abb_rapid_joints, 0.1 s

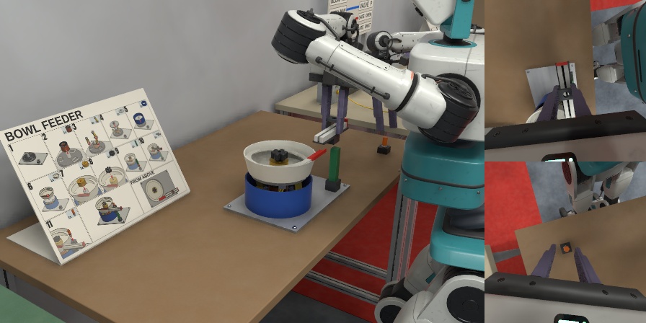R joints 88 94 -87 131 -75 96 -109, 243 -351 88, -22 14 -97, 55 83 0, 45. L joints 115 13 -93 109 -67 85 -6, 327 -8 179, 1 0 -100, -98 17 -1, 28. Torso joints 326. Base. Camera -3 1279 640, 38 -84 -39, -91 -42 0
T_ROB_R: MoveAbsJ [88.1,94.1,-86.6,131.0,-74.6,96.0,-108.8], vmax, fine, tool0;
T_ROB_R: g_MoveTo 45.5;
T_ROB_L: MoveAbsJ [114.8,13.3,-93.3,109.2,-66.7,84.5,-5.8], vmax, fine, tool0;
T_ROB_L: g_MoveTo 28.1;
Set_torso [325.9];
Set_base [0.0,0.0,0.0];

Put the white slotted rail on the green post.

T_ROB_R: MoveAbsJ [88.1,94.1,-86.6,131.0,-74.6,96.0,-108.7], vmax, fine, tool0;
T_ROB_L: MoveAbsJ [114.1,13.3,-93.4,111.7,-67.5,82.8,-4.0], vmax, fine, tool0;
T_ROB_L: g_MoveTo 0.0;
Set_base [0.2,0.0,0.0];
